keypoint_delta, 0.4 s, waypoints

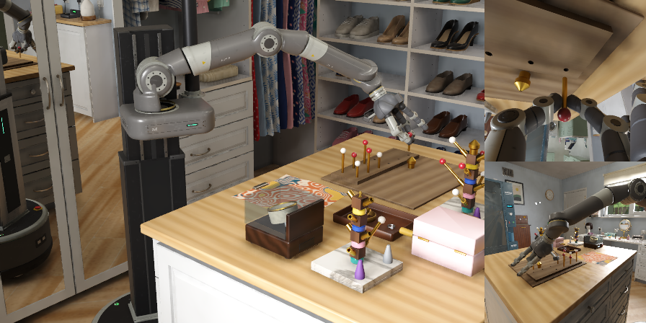R 577 737 2253, 55 77 -33, 52 0 85, 3, tips 0 -16 175, 30 104 173, 0 11 178, -30 100 175. Base. Camera 823, -1 34 94, 100 2 0

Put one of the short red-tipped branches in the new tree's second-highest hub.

R488482451493503497488505489t500505498i500504498m500490496r500499500 B500500500
